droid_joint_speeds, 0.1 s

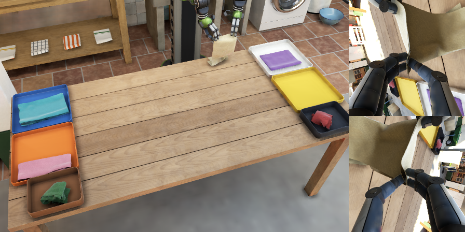R joints -13 9 95 3 -95 -18, 608 -59 227, 63 40 -66, 56 35 75, 0, tips 0 -11 145, 12 5 147, -12 4 147. L joints -13 8 97 3 -96 -17, 605 64 232, 65 -38 -66, -57 33 -75, 0, tips 0 9 145, 12 -6 147, -12 -4 147. Torso joints 810. Base. Camera 2161 -784 1393, -64 19 -74, 29 96 0

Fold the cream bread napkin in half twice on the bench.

[0.04, 0.25, -0.55, 0.01, 0.30, -0.05, 1.00, 0.000, 0.000, 0.000, 0.000, 0.000, 0.000, 0.000, 0.000, 0.000, 0.05, 0.25, -0.57, 0.01, 0.32, -0.06, 1.00, 0.000, 0.000, 0.000, 0.000, 0.000, 0.000, 0.000, 0.000, 0.000, 0.000, 0.000, 0.000, 0.00]
